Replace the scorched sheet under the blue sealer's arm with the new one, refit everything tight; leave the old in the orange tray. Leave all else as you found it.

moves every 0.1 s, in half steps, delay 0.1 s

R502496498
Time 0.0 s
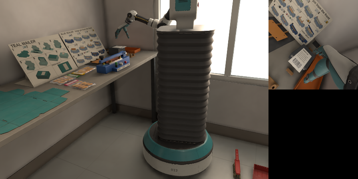C523 R468587771500600500403500523096t515488623i521606624m504606625r487607622l472604602e559558729

R502490498
R500474498e500480502
R500456498e500462502
R500442498e500448500
R502446496e502448500
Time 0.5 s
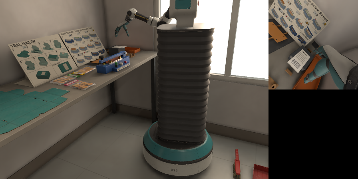C523 R467580771500600500403500523096t515488623i521606624m504606625r487607622l472604602e559552730

R502456496e502452498
R502470496e502458496
R502486498
hold
hold
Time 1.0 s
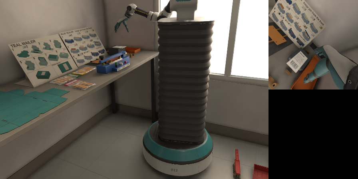C523 R468574771500600500403500523096t515488623i521606624m504606625r487607622l472604602e559544729

hold
hold
hold
R500494496 B501504503
B502514510
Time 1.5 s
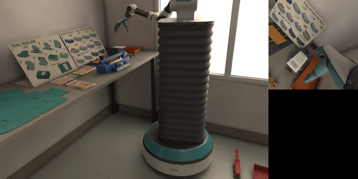C523 R467574771500600500403500523096t515488623i521606624m504606625r487607622l472604602e558545728

B503526519
B503537528
B504547535
B505555540
B506560544
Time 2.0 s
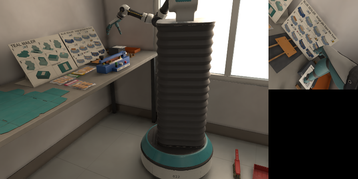C523 R446574736500600500401500512096t515488623i521606624m504606625r487607622l472604602e541545704

B506562546
B505563547
B505561545
B505555541
B504549537
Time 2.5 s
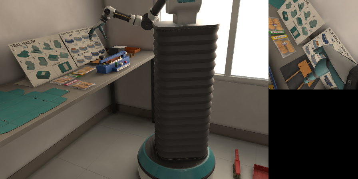C523 R421573680500600500400500495096t515488623i521606624m504606625r487607622l472604602e521545666

B504539529
B503528521
B502517512
hold
hold
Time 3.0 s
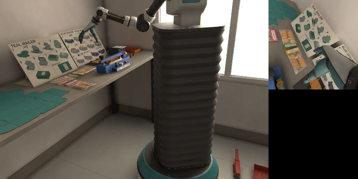C523 R414573656500600500401500488096t515488623i521606624m504606625r487607622l472604602e514544650

hold
hold
hold
R503494492
Ri499500500m500496500
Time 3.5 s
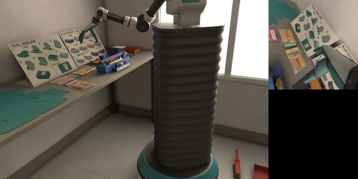C523 R414574657500600500401500488096t515488623i521606624m504606625r487607622l472604602e514545649

Ri497500500m500476497r500484501l500495502
Ri496500500m501449480r500456492l502471507
Ri495500500m502445456r502437465l506442492
Rm502465456r503451448l507441464
Rm501487472r502477456l505465455
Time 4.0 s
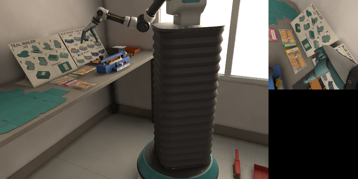C523 R414574658500600500401500488073t515488623i516605624m506546587r489543591l477547596e514545650

Rr501496479l501492465
Rm500498495l500500488
Rr500500498l501500498
Rr500501496l501500497
Rm500500499r500500498l501500498
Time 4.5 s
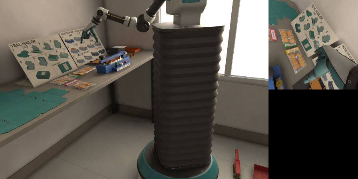C523 R414574658500600500401500488072t515488623i515605624m506543575r490540568l479538562e514545650

Rr500500498l500500498
Rr500500499l500500499
Rr500501499
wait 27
R504498498500502500500
R510500499498506498500
R516502499499512494500
R522504500499518492500
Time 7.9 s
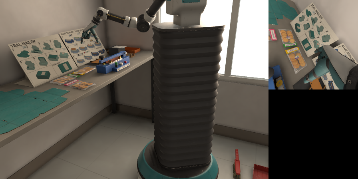C523 R415574658501600499400501491072t515488623i515605624m506543574r490540566l479539560e515545650

R528508501497524492500
R536510501495530491500
R540510504495534489500
R544510504497540490500
R548510504497544490500
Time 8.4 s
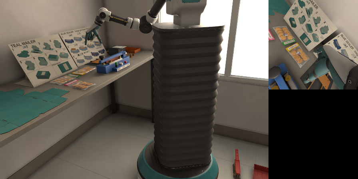C523 R423577659509599494402509515072t515488623i515605624m506543574r490540566l479539560e521548650

R552510505497548492500
R554506507498552496500
R553504509498556498500
R553502509500558500500
R555498509500558504500
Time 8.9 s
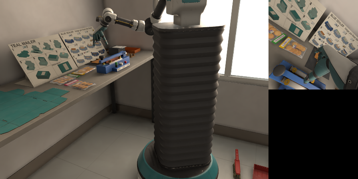C523 R435580661509599488418514556072t515488623i515605624m506543574r490540566l479539560e530552651

R553496511501558506500
R553492513501558510500
R549490511503556512500
R547486510503552514500
R543484508503546514500
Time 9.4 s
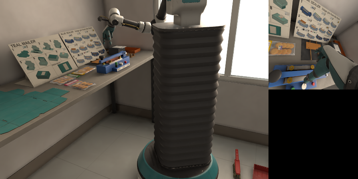C523 R447579664496599488450508586072t515488623i515605624m506543574r490540566l479539560e539554652

R539484510503542514500
R535486509503538514500
R531486507503532514500
R526486504503526510500
R518488504503520508500
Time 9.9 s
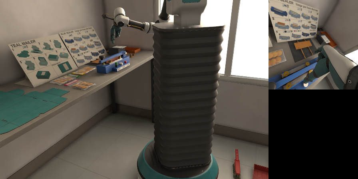C523 R457575667478597495485502599072t515488623i515605624m506543574r490540566l479539560e547555653

R512492501501512506500
R506496499502506502500
hold
R498498498500500500500
R498496498
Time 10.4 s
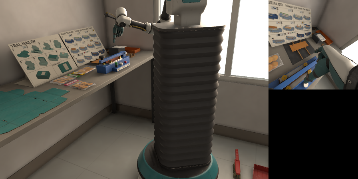C523 R459574667474597498493500600072t515488623i515605624m506543574r490540566l479539560e548555653

hold
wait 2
R500496496
R501494494
hold
hold
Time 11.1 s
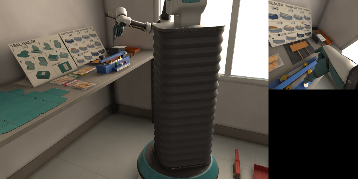C523 R459574667474597498492500600072t515488623i515605624m506543574r490540566l479539560e548555652

hold
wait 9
R507508507498508498500t500510501i500484501
R519518516494516495500t500512501i500483498
R532528525493524493500t500513501i500485496
R543536534489532493500t500510497i501486483
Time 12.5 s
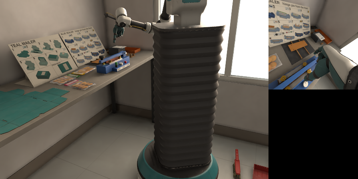C523 R460576669475597497497502600057t515496624i515592625m506543574r490540566l479539560e549554654

R550544543487540493500t500511491i501488485
R556550549485544493500t501513483i501490489
R556550547484542495500t501510485i501492497
R550544543484540495500t501511490
R541536534486534497500t499503499i500497499
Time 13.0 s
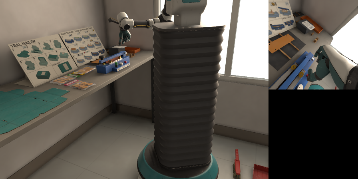C523 R474589681479598493533514593027t517515608i517572608m506543574r490540566l479539560e556540672

R532532527488528499500t500513497i502487495m500500498r500500498l500501498
R524532520492520499500t500503499i500499500m501500500r499500500l500501500
R519534514494514499500t501503499i500502501m500500501r500500501
R509530507t500498500i499504502m500500501r500500501l500500501
R504524500i499503500
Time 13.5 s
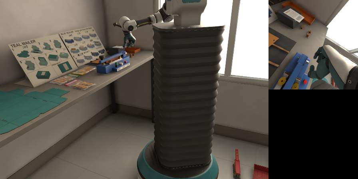C523 R481598686478597489551521584017t517524606i517569607m506543574r490540566l479540559e559534676

R500512498i500501500
hold
R498498498t501501500
hold
hold
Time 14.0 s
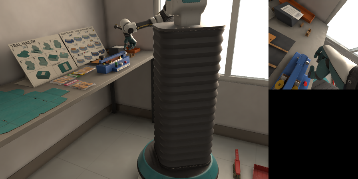C523 R482601687478597489551521583018t517523606i517570607m506543574r490540566l478540559e559537674

hold
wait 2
R492508497
R488520497
R486526497500502498500
R488524499
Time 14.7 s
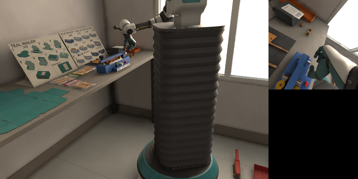C523 R480603687478597489551521583018t517524606i517570607m506543574r490540566l478540559e557542669

R490520499
R492514497
hold
R498500498
hold
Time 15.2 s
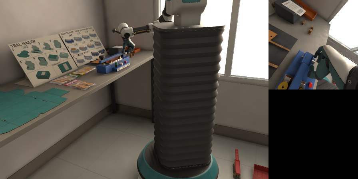C523 R478608687479597489552520583018t517524606i517570607m506543574r490540566l478540559e556546665

Rt500505500i500495500
hold
hold
Ri500495500
Rt500501500
Rt500501500i500495500
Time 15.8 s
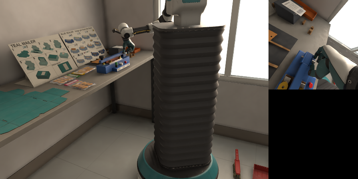C523 R478608687479597489552521583009t517529606i518564608m506543574r490540566l478540559e556547665

Rt500503500i500495500
Rt500504500i500495500
Rt500503500i500495500
Rt500499500i500499500
Rt501505497i501495497m500500499r500500499l501500499
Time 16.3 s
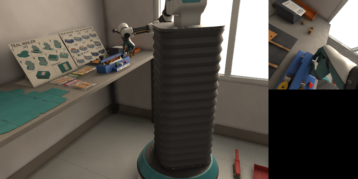C523 R478608687479597489552521583004t517531607i518559608m506543574r490540566l478540559e556546665

Rt501511494i502490493m500500497r500500497l500500497
Rt502516492i503486491l501500497
Rm500500497r500500497
Rt502515493i503486492m500500497r500500497l501501498
R502496498m500500497l500500498
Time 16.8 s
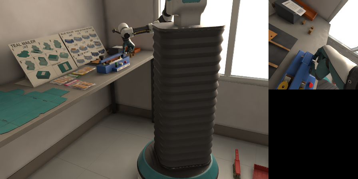C523 R478608686479597489552521583002t518533606i519557607m506543571r490540563l479540557e556547665

R506496497m500500497r500500497l500500498
R511496493m500500497r500500497l500500498
R515496489
R523498486m500500497r500501497l500501498
R528498482
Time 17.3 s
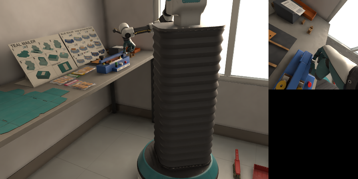C523 R480608685479597489552520583002t518533606i518558607m506543566r490540559l479540553e558546666

R530496481
R528496480m500501498r500501499l500501498
R526496484
R519498486
R511498491m500501499r499501499
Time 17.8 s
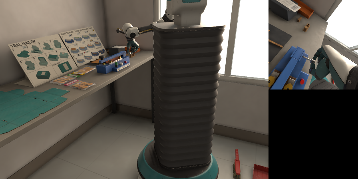C523 R488608681479597489552520583002t518533606i518558607m506544563r490541557l478542551e565543668

hold
R500496496
hold
hold
R498478502
R499458506
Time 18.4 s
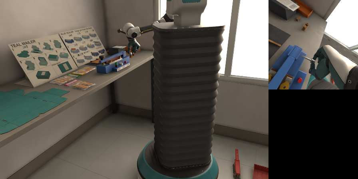C523 R489607680479597489552521583003t518533606i518558607m506545562r490542556l478542550e565542669

R500450520502498496500
R501458536503498494500
R499472552505498490500
R500486564505500488500
R499494572505500488500
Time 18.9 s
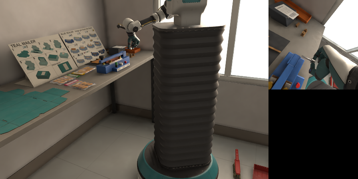C523 R489599689483598492552516584003t518533606i518558607m506545562r490542556l478542550e560524683

R501496576507498487500
R501496576507498487500
R503496577507498487500
R501504574507498489500
R502516568507498489500
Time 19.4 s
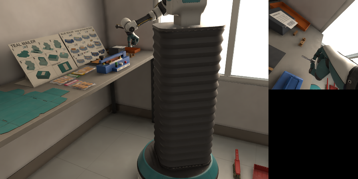C523 R490599709494600496552506585003t518534606i518558607m506545562r490542556l478542550e556523683

R501536554507498493500
R501554536505498494500
R501570516504500496500
R500576504
R500574496
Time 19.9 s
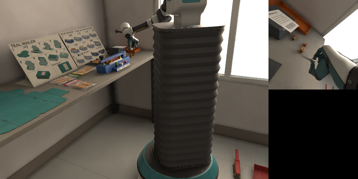C523 R490611720500600499552501586003t518533606i518558607m506545562r490542556l478542550e550541671

R501566494502498500500
R501550494
R498534496
R500524496
R500518496t501511494i502489494r500501500
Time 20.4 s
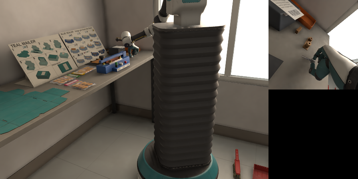C523 R490625720501600499551500586003t518533606i518558607m506545562r490542556l478542550e545548662

Rt501504498i501496498
Rt500499500i500501500r500499500
Rt500496501i500503500r500499500
R500496498t500494500i500504499
Rt499490500i499510499m500499505r500499504l500499503
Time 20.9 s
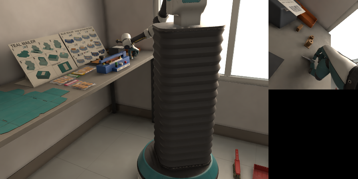C523 R490627720500600500551500586007t518531607i518560608m506545562r490542556l478542550e544549661

Rt499493500m500498507
Rt499497500m500499508r500499507l501498506
Rt500501500i500501501m500500506l501499503
Rm500500505r500499503l500500502
Rr500500502l500500502
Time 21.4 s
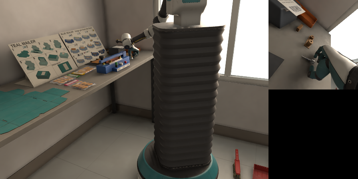C523 R490627720500600500551500586017t517524607i517569608m506544571r490540563l479540556e544549661

Rr500500502
Rr500500502
Rr500500502l500500502
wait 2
R500496500l501499501
Rm500500501
hold
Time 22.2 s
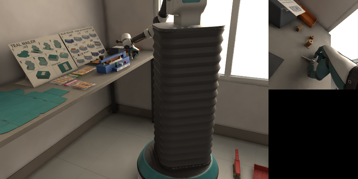C523 R490627720500600500551500586016t517525607i518569608m506543574r490540566l478539560e544549661

hold
R500472498
R500448498
R502434498
R502436498
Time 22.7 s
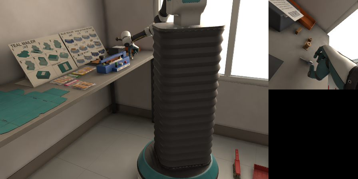C523 R490620720500600500551500586016t517525607i518569608m506543575r490540566l479539560e548545666

R500446498
R500462498
R500480498
R500490498
hold
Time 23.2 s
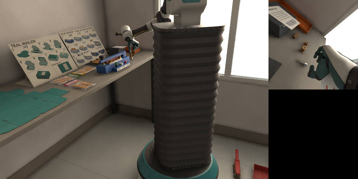C523 R490612720500600500551500586016t517525607i518569608m506543575r490540566l479539560e551540671

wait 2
Rt500499501i499501502
Rt501494508i499509510m499501511
Rt500482516i501522516m498514534
Rt500470516i505531514m499544548
Rt500471509i504524506m501558538
Rt498480501i506511501m502549518
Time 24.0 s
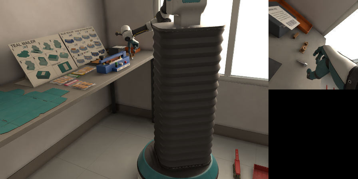C523 R490612720500600500551500586066t517502625i519597626m504567618r490540566l479539560e551540671

Rt498491498i504505499m502527502
hold
Rm500503499
R500484498
R500464498
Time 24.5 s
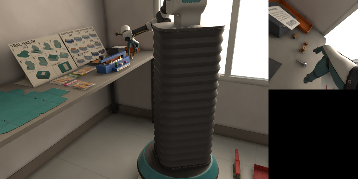C523 R490612720500600500551500586096t515488623i524605624m507606625r490540566l479539560e552539672

R498442496
R497426492500494500500
R490428481500486500500t500517502i500488501m500488500
R481440466500478500500
R474460451498470500500i500488500m500489500
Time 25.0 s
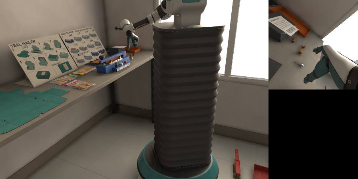C523 R489598718500600500546500589088t515496625i524598626m506600626r490540566l479539560e555523683

R467476443498462500500t499509500i500490500m500488500
R462486432498454500500t499509499i500489500m500488500
R453488421500444500500t500511499i500488500m500488500
R448488413500438500500t500510500i500489500m500488500
R446488407500436500500t500503500i500499500m500497500r500500499
